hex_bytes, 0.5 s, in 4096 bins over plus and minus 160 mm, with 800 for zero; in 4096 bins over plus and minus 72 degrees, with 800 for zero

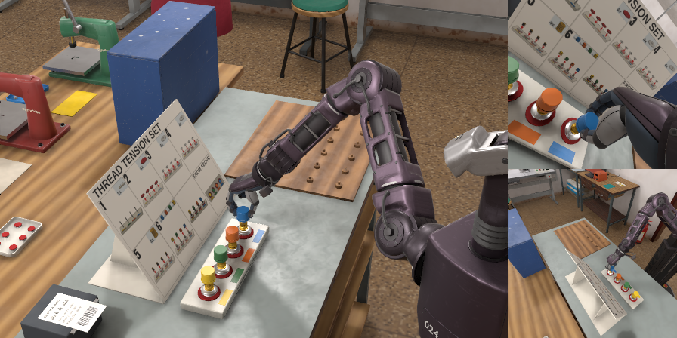R -42 1041 1341, 0 100 0, -90 0 44, 21, tips 12 22 104, 20 56 105, 5 56 105, -8 34 50, -18 33 45. Base. Camera 1127, -1 57 82, 100 2 0

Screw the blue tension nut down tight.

7F87F98038057FBE0EEA77EB79883E80C82A8148028248127F480C7F17FA8077EF800800800
